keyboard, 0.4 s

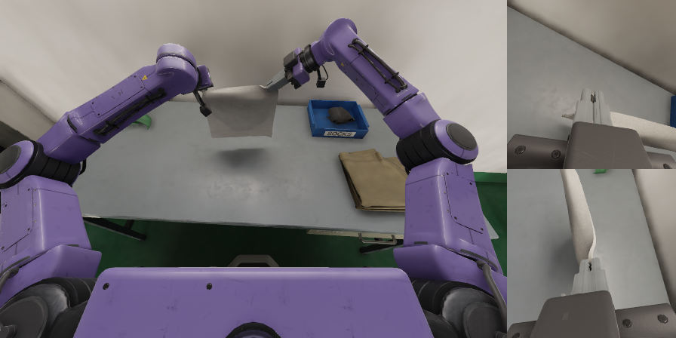R 61 329 543, -72 68 16, 0 -23 97, 3. L -170 324 536, -3 63 77, 97 -17 18, 4. Base. Head 0 57. Camera 1454, 0 84 54, 100 0 0

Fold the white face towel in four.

R> d1 f21 s32 k3 j1 x1 L> d1 f21 s32 k1 q1 j1 x4
